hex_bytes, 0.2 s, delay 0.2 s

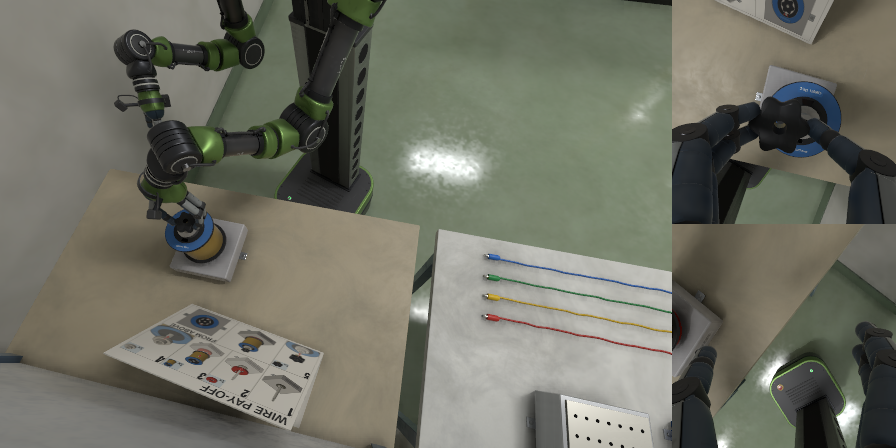R -534 770 613, -23 94 -26, -52 11 85, 126, tips 0 -75 146, 12 74 147, -12 74 147. L -374 701 310, 0 97 -24, -100 0 3, 42, tips 0 29 145, 12 -30 146, -12 -31 147. Base. Camera 1836, -1 92 39, 100 1 0

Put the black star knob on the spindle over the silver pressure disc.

8008008008008008000008008008008008008008008008007DF823833800800800C7E800800800800800800800800800800800800
